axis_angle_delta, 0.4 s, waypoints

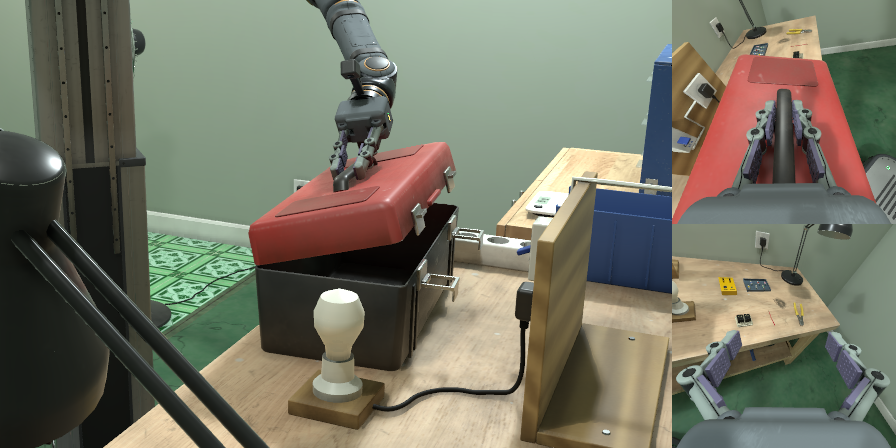R 607 -223 305, 89 23 -40, 35 -90 26, 106. L 452 297 227, 76 -52 -40, -62 -77 -18, 22. Camera 1635 -215 541, -88 37 -30, 38 93 2

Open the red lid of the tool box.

right position: 0.0 0.0 0.0; rotation: 0.74 -0.53 -0.41 0.1; gripper: 10.6
left position: -2.8 -3.5 2.3; rotation: 0.77 -0.64 -0.04 20.7; gripper: 0.0
